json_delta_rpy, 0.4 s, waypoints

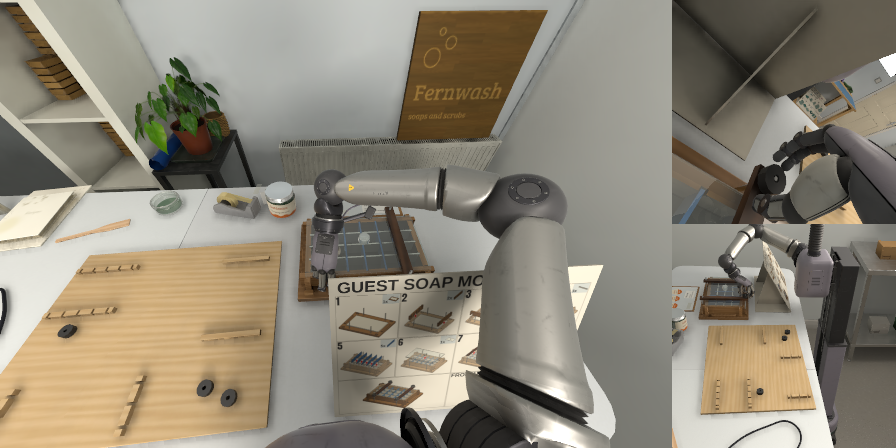R 377 -19 103, 0 1 -100, -96 27 0, 37, tips 12 14 105, 20 63 105, 5 64 105, -8 34 53. Base. Head -6 49. Camera 129 -9 564, 66 -6 -75, -10 -100 0

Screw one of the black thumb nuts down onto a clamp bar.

{"arm": {"position": {"x": 0.1, "y": 1.2, "z": 0.4}, "rotation": {"roll": -0.5, "pitch": 0.0, "yaw": 52.1}, "thumb": {"thumb_x": -0.2, "thumb_y": 0.5, "thumb_z": 0.0}, "index": {"index_x": 0.1, "index_y": 0.1, "index_z": 0.0}, "middle": {"middle_x": 1.0, "middle_y": 0.1, "middle_z": 0.0}, "ring": {"ring_x": 0.0, "ring_y": -0.2, "ring_z": 1.8}}, "base": {"forward": 0.1, "left": -0.1, "turn_left": 0.0}}
